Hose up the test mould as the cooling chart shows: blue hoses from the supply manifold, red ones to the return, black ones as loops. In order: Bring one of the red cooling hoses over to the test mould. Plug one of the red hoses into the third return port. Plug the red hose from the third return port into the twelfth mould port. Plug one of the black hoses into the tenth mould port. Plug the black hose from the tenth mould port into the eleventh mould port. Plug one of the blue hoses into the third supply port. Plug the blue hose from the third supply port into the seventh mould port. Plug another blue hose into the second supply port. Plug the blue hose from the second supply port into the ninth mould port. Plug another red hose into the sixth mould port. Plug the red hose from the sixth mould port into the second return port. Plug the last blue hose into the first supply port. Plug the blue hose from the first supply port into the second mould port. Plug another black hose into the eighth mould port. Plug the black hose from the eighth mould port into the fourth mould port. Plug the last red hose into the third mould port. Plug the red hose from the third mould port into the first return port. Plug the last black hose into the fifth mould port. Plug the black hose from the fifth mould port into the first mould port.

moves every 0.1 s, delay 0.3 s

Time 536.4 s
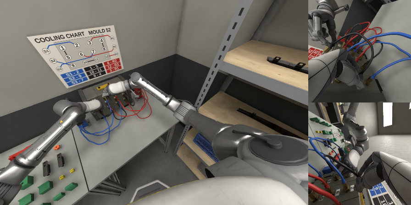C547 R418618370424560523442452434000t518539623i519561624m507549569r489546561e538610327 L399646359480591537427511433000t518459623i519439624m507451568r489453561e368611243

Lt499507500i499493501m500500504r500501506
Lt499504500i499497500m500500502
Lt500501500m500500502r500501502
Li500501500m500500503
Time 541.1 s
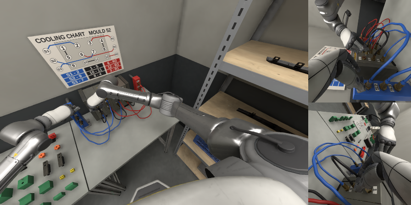C547 R403632354473590534421499439000t518539623i519561624m507549569r489546561e517597331 L374625339468567567428529437007t517466622i518432624m507453580r489457571e359609207

R499497503501504501500
R499497502501504502500
R499497502502504502500
hold
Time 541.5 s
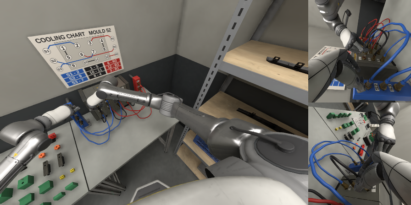C547 R402632355474589536418500442000t518539623i519561624m507549569r489546561e517597330 L374625339468567567428529437007t517466622i518432624m507453580r489457571e359609207

hold
hold
R501499500
R501500501
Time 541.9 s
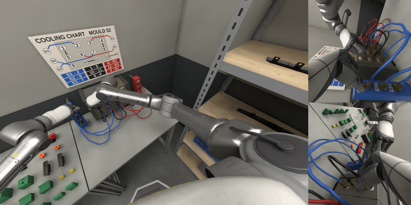C547 R402631356474588539416499446000t518539623i519561624m507549569r489546561e517598330 L374625339468567567428529437007t517466622i518432624m507453580r489457571e359609207

R500500501
hold
R500499500
hold
R500498500
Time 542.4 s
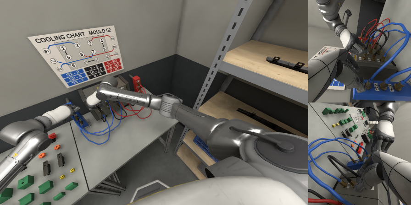C547 R401631357474588539416499446000t518539623i519561624m507549569r489546561e516598330 L374625339468567567428529437007t517466622i518432624m507453580r489457571e359609207

R500498500
R500498501
hold
R501499501
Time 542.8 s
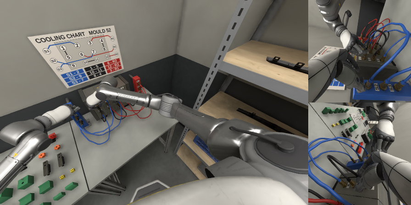C547 R401631357474588539416499446000t518539623i519561624m507549569r489546561e516598330 L374625339468567567428529437007t517466622i518432624m507453580r489457571e359609207

R500499501
R500499502
R500499502t501507498i501494497
R501499499t501509497i501492496m500500499
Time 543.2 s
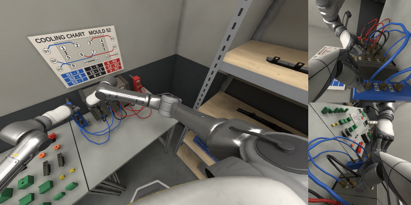C547 R400631358474588539416499446000t518539623i519561624m507549569r489546561e515597330 L374625339468567567428529437007t517466622i518432624m507453580r489457571e359609207

Rt501509497r500501499
R502499499t501509497
Rt501509497
Rt501509497m500500499
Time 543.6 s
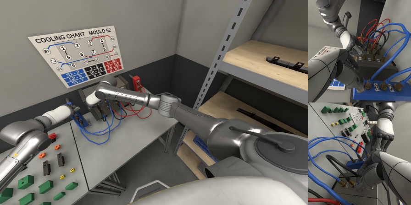C547 R400631358474588539416499446000t518539623i519561624m507549569r489546561e515597330 L373625339468567567428529437007t517466622i518432624m507453580r489457571e359609207

hold
Rt501508497i501493497r500500499
R501499500t501507497i501494497m500500501r500499500
R501499501t501507498
Rr500500501
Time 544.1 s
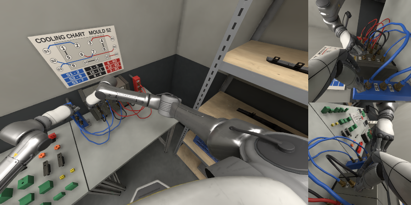C547 R400631358474588539416499446000t518539623i519561624m507549568r489547560e515597330 L374625339468567567428529437007t517466622i518432624m507453580r489457571e359609207

R500498502t501508497i502492496
Rt501509497i502491496
R499499502t501511496i502490495m500500499
R499500502t501512496i501489495r500500499
R499500502t501513495i501488494
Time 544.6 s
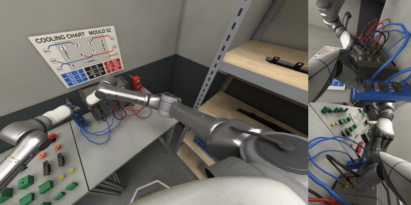C547 R400631359474588539416499446000t518539623i520561624m507549569r489546561e515597330 L373625339468567567428529437007t517466622i518432624m507453580r489457571e359609207

R500499502t501513495
R500499503t501513495
R500499503t501513495
R499499503
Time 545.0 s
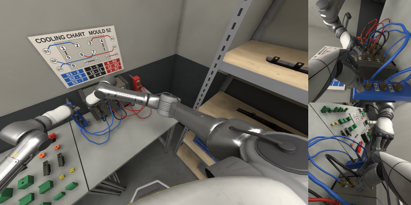C547 R399631359474588539416499445000t518539623i519561624m507549568r489546560e514596330 L373625340468567567428529437007t517466622i518432624m507453580r489457571e359609207

R501499500
hold
R502500500
hold
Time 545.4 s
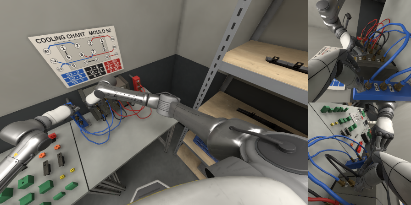C547 R399631360474588539416499445000t518539623i519561624m507549568r489546560e513596330 L373625340468567567428529437007t517466622i518432624m507453580r489457571e359609207

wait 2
Rt502516494i503485492
R501498501t503522490i505479487m500500501
R500498502t503523490
Rt503523489
R499499503t503523489m500500499
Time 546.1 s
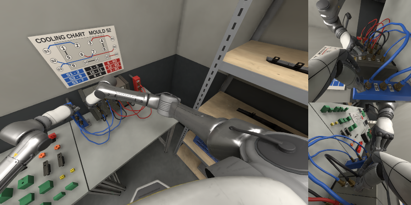C547 R399631359474588539416499445000t518539623i519561624m507549568r489546560e514596330 L374625339468567567428529437007t517466622i518432624m507453580r489457571e359609207

Rt503523489
R498499504t503523490
R498499505t503523490
R497499505t503523490
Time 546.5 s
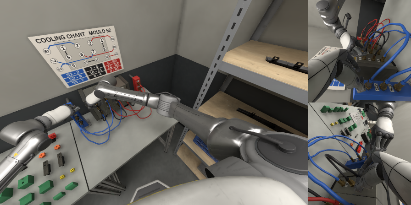C547 R399631360474588539416499445000t518539623i519561624m507548568r489546560e513596330 L373625340468567567428529437007t517466622i518432624m507453580r489457571e359609207

R497499506t503523489
R497499505t503523489
R498499504t503523489
R498499504t503523490
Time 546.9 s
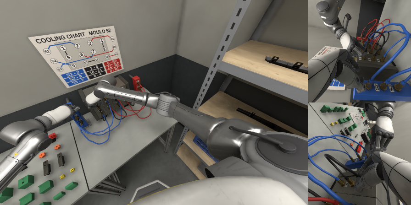C547 R398631361474588539416499445000t518539623i519560624m507548567r489546560e512595330 L373625340468567567428529437007t517466622i518432624m507453580r489457571e359609208

Rt503523490
Rt503523490
Rt503523489
Rt503523489
